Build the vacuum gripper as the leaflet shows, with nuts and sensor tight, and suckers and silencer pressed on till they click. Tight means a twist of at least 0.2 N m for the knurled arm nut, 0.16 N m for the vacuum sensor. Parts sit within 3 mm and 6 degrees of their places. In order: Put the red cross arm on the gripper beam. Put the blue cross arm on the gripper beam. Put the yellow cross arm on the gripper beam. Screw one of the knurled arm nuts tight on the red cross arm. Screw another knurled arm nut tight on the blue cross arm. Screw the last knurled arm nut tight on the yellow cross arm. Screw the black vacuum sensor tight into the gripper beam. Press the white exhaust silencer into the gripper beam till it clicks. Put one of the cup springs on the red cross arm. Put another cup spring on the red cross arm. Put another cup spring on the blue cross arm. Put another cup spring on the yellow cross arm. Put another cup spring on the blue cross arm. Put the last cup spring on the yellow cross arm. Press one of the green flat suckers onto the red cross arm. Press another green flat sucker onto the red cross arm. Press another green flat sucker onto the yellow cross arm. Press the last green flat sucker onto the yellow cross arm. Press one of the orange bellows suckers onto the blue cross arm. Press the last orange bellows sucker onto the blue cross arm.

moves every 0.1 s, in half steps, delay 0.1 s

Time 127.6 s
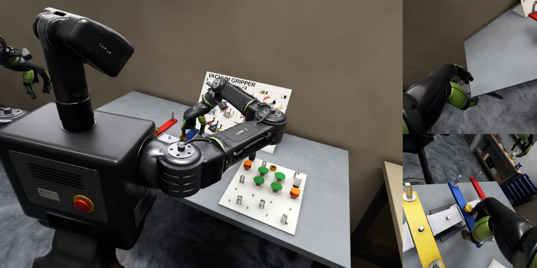C532 R503637464500600501401500483024t515519624i514573625m507544575r490540566l478539559e558590403 L359600466500600500475500403042t515481624i523424625m506424625r490460566l479461559e310585389

R463500466
R455500498
R461500525i500506501
R485500546i498508501e473498536
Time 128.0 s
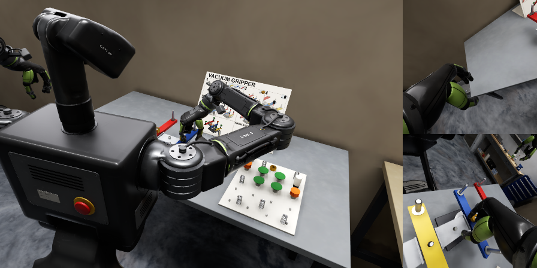C532 R496637458500600500402500482021t515519624i517566624m507544575r490540566l478539559e557590404 L359599465500600500474500403042t515481624i523424625m506424625r490460566l479461559e310585389

R512500557i497509501e477496529
R537502537i497499500e494496508
R551502505i499495500
R542498472i500495500
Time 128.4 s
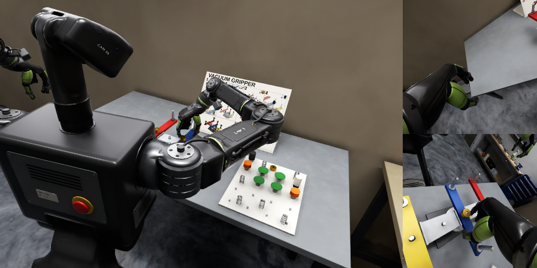C532 R499638467500600500402500482027t515520624i513580626m507544575r490540566l478539559e555590407 L358600466501600500475500403042t515481624i523424625m506424625r490460566l479461559e310585389

R521498451i501493500
R488498448i501496500
R462498467i501500500
R453498499i501502500
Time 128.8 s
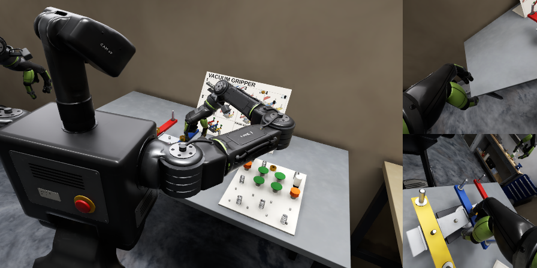C532 R501637458500600501401500483023t515519624i515570625m507544575r490540566l478539559e559590401 L359599465500600500474500403042t515481624i523424625m506424625r490460566l479461559e310585389

R458500528i500505500
R482498546i498508501e473496536
R510498556i498508501e476494527
R538500536i498499500e494498508
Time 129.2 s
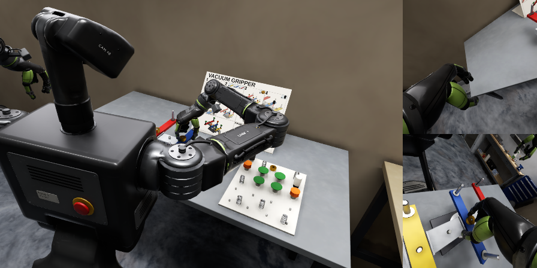C532 R495637463500600500402500482027t515520624i516580626m507544575r490540566l478539559e554590408 L359599465500600500475500403042t515481624i523424625m506424625r490460566l479461559e310585389

R551500505i499495499e512500486
R540500472i499495499e525500471
R521498451i500493499e529498466
R488498448i501497500
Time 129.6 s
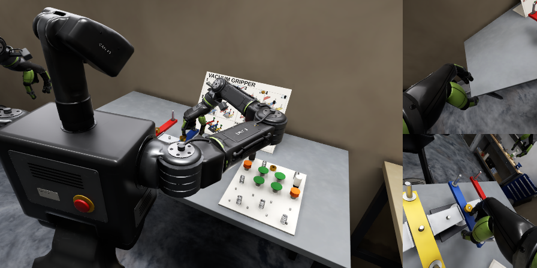C532 R503638464500600501401500483024t515519624i514573625m507544575r490540566l478539559e558590403 L359600466500600500475500403042t515481624i523424625m506424625r490460566l479461559e310585389

R462500464
R455500498
R459500526i500505501
R484500545i499506501
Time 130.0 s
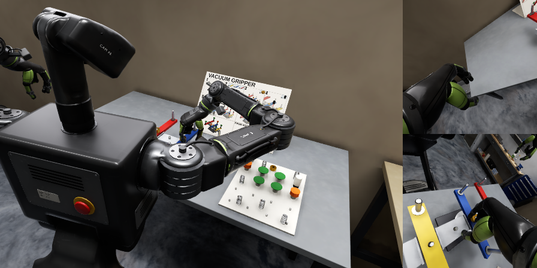C532 R496638458500600500402500482022t515519624i517569625m507544575r490540566l478539559e556590404 L359599465500600500474500403042t515481624i523424625m506424625r490460566l479461559e310585389

R512498554i498506501
R538500533i498498500
R551500505e513496485
R540498472i500495499e525494471
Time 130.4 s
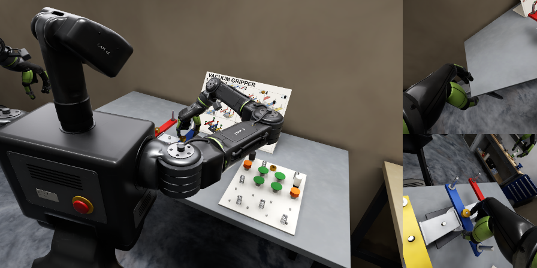C532 R499638467500600500402500482027t515520624i514580626m507544575r490540566l478539559e555590407 L358600466501600500475500403042t515481624i523424625m506424625r490460566l479461559e310585389

R521498451i501493499e529496466
R488500448i501496499
R463500466
R456498499i500502501
